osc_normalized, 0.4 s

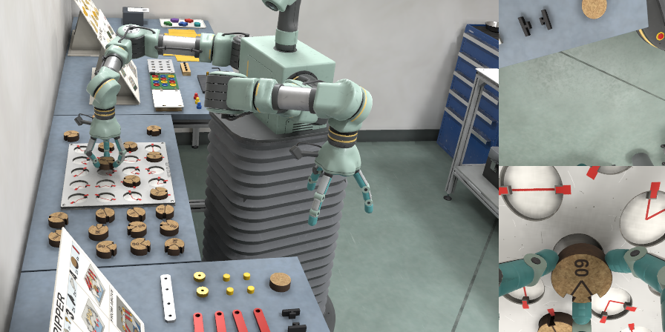R 521 -152 47, 0 0 -100, -97 -25 0, 45, tips 0 -30 146, 26 15 146, -26 15 146. L 209 571 260, 0 0 -100, 0 -100 0, 142, tips 0 82 147, 71 -41 147, -71 -41 147. Base. Camera 903 1466 932, -42 -78 -47, -90 44 8

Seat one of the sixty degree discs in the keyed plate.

[-0.001, 0.001, -0.044, 0.008, 0.002, 0.008, 0.58, 0.000, 0.000, 0.000, 0.000, 0.000, 0.000, 0.000, 0.000, 0.000, 0.000, 0.000, 0.000, 0.000, 0.000, 0.000, -1.00, 0.000, 0.000, 0.000, 0.000, 0.000, 0.000, 0.000, 0.000, 0.000, 0.000, 0.000, 0.000]
